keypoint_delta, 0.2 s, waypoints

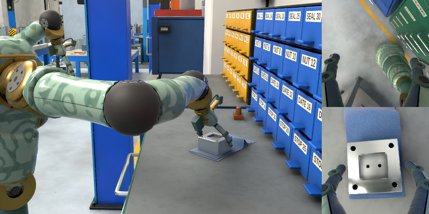R 132 293 812, 37 85 38, 72 0 -70, 74, tips 0 -43 96, 0 42 97. L -317 181 1163, 15 97 21, 68 5 -73, 83, tips 0 50 96, 0 -49 97. Camera 324, 0 25 97, 100 0 0

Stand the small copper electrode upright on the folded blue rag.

R499491500504500496497500502t500500500i500501500 L500500500499500500499500500
